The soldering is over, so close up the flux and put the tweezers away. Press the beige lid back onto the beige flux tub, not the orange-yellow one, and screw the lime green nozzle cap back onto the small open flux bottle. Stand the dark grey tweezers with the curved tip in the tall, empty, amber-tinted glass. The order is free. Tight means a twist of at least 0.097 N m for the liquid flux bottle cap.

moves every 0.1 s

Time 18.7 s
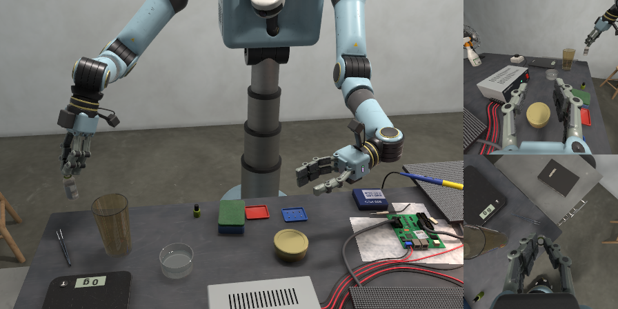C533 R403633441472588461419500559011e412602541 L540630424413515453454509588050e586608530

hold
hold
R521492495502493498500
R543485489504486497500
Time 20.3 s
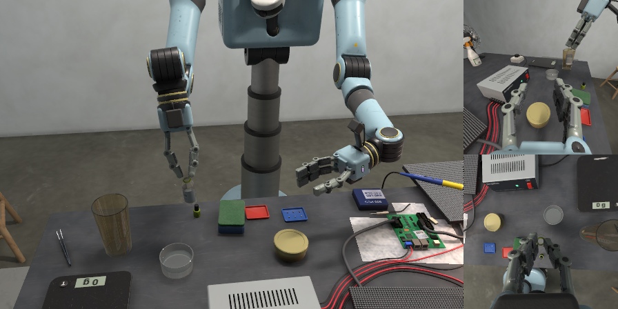C533 R477623424517590461402511482011e460609516 L540631424413515453453509588050e586608530

R556494487495483496500
R556493487495483496500
R557494488494483496500
R557493489494483496500
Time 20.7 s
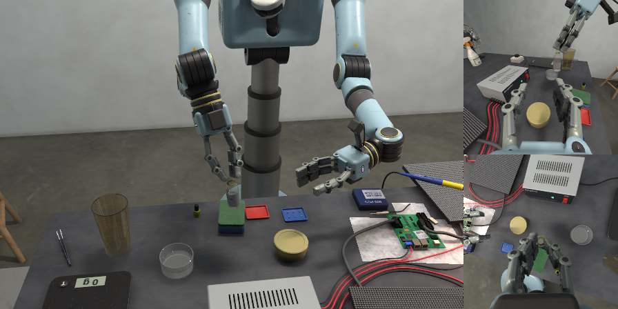C533 R501621418532586461410514458011e474606512 L540631424413515453453509588050e586608530

R555494493493484496500
R551493497493486496500
R542494504494490497500
R531493509496493498500
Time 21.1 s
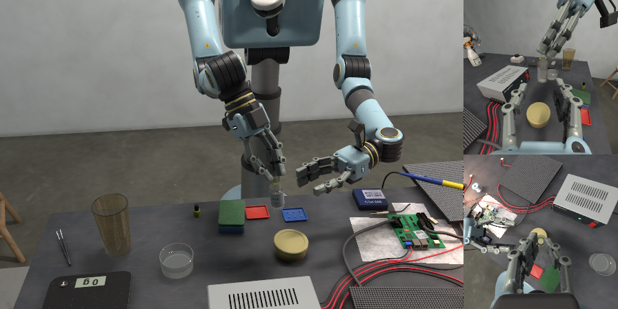C533 R520619417543582461420513441011e485603512 L540631424413515453453509588050e586608530

R517497509
hold
hold
hold
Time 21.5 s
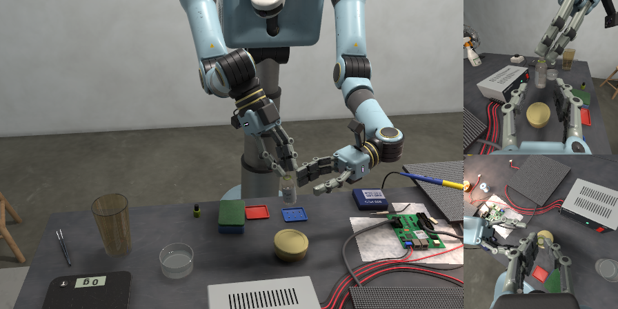C533 R526618419545580461423513437011e488604514 L540631424413515453454509588050e586608530

hold
hold
L490499495
R500499500 L481500490
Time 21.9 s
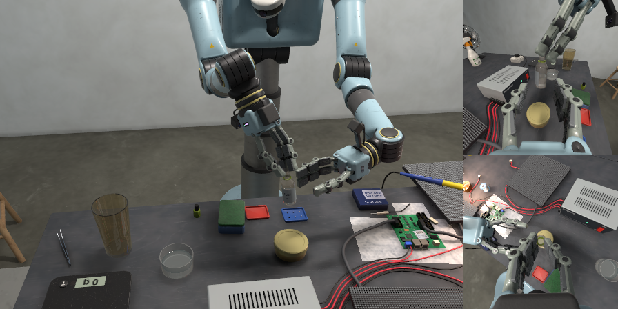C533 R526618419545580461423513437011e488604513 L539631424413515453453509588050e586607529

L478500489
L482501491
L484501492
L486502493
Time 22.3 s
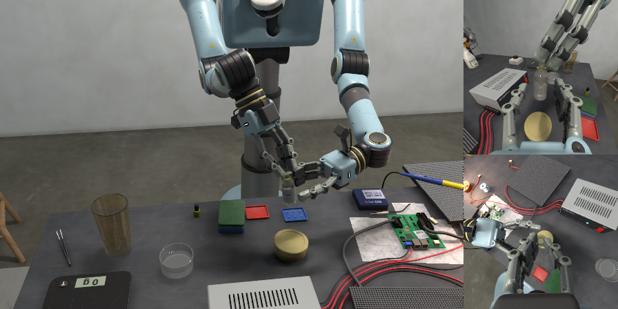C533 R526618419545580461423513437011e488604513 L532631420413515453454509588050e582601523

L491501496
hold
hold
L501500500500500500460
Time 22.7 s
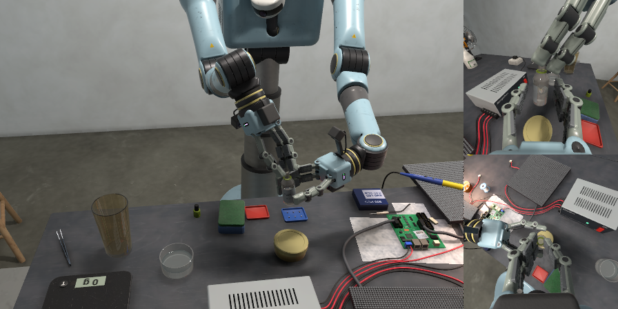C533 R526618419545580461423513437011e488604513 L529631418413515453454509588050e581599521

L500500500500500500460
L500499500500500500460
L500499501500500500460
L500499501500500500468
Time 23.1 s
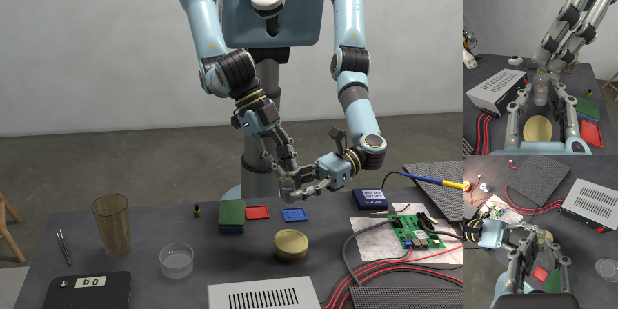C533 R526618419545580461423513437011e488604513 L529631418413515453454509588027e581599521

hold
hold
hold
R500500501500500500518
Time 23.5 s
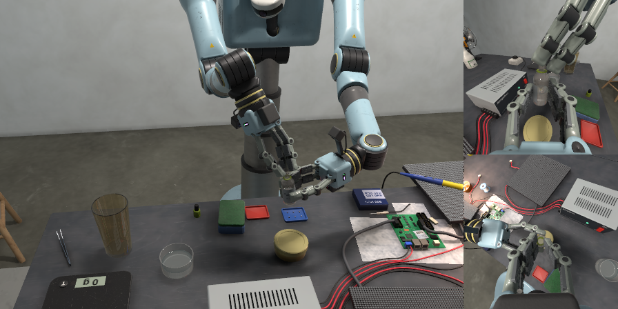C533 R526618419545580461423513437011e488604513 L529631418413515453454509588026e581599521

hold
hold
hold
hold
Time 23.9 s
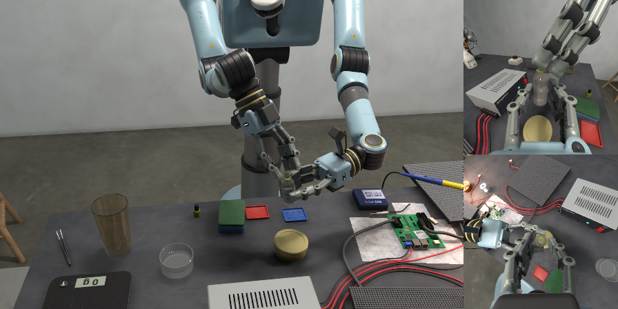C533 R526618419545580461423513437030e488604513 L529631418413515453454509588026e581599521

hold
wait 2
R487490506499498503504
R473484512499495507503
R465494516498491513500
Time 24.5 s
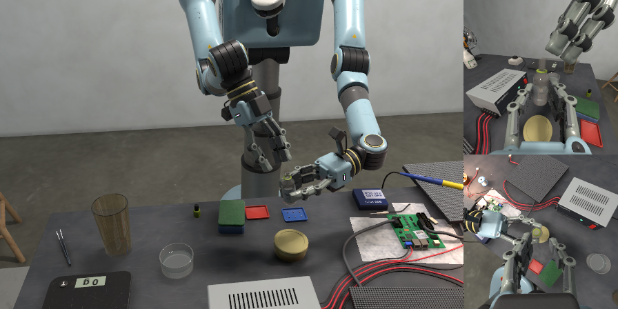C533 R519614422542582462425507434033e486604513 L529631418413515453454509588026e581599521

R464512518496488519500
R464525518495485522500
R464529519494484522500
R464532519494482520500
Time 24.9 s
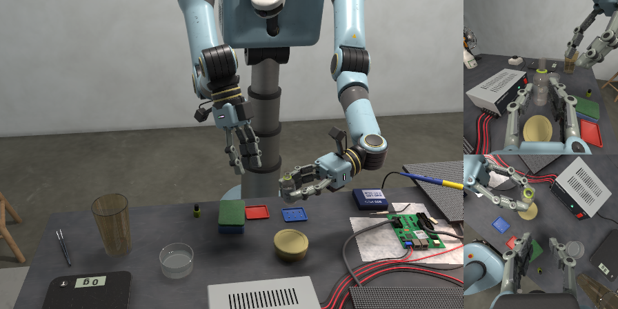C533 R505624430524589461443481420033e482610519 L529631418413515453454509588026e581599521

R464534520496481519503
R463535521499479518500
R463535521503479517500
R464534521507479515500
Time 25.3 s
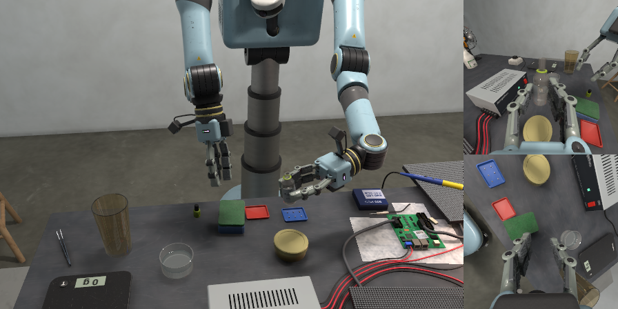C533 R489639438512594467475470408036e475618528 L529631418413515453454509588026e581599521

R467533520512480513500
R471531518516481511500
R476529516517482509500
R484529512516486507500
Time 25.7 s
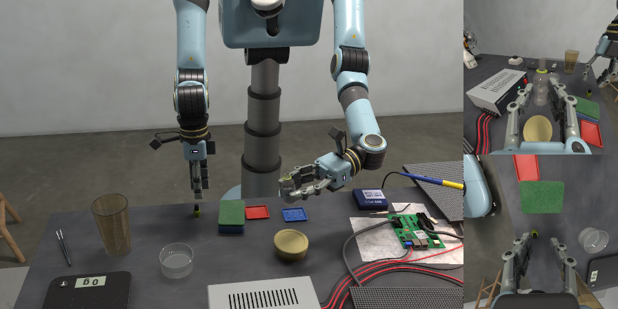C533 R479651444505599487502487401036e467617527 L529631418413515453454509588026e581599521

R491528508513490505500
R497517504508494503500
R499506502
hold
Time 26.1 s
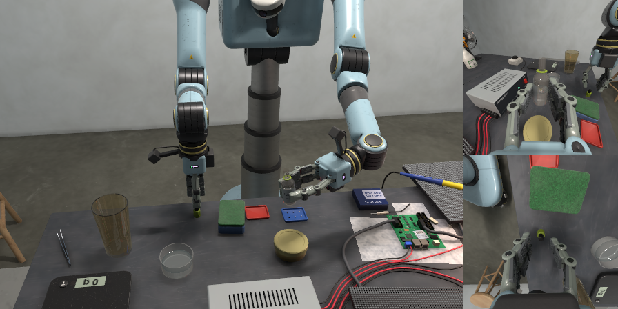C533 R476659446500600500513500401036e468615524 L529631418413515453454509588026e581599521

hold
R499509500500500500495
R499518500
R499520501
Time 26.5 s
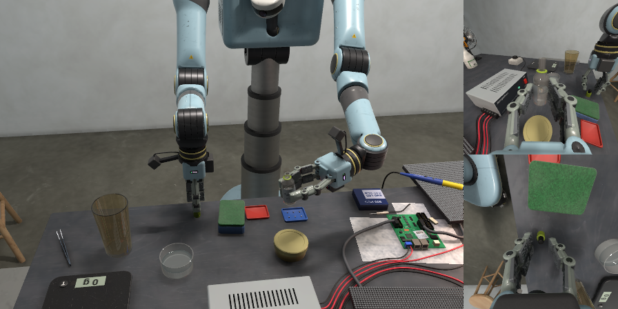C533 R476664446500600500513500401031e468615524 L529631418413515453454509588026e581599521

R499515501
R500513501
R500513500
R500508500
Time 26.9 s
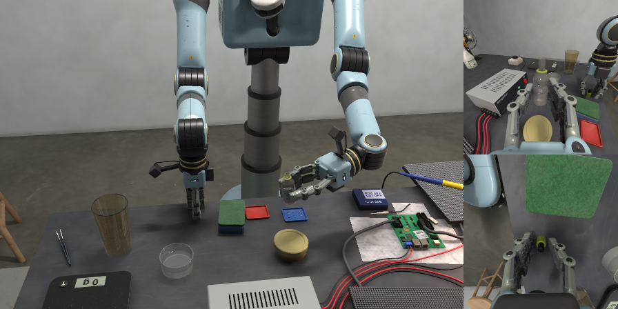C533 R476669446500600500513500401031e468616525 L529631418413515453454509588026e581599521

hold
R500499501
R500500501499500501469
hold
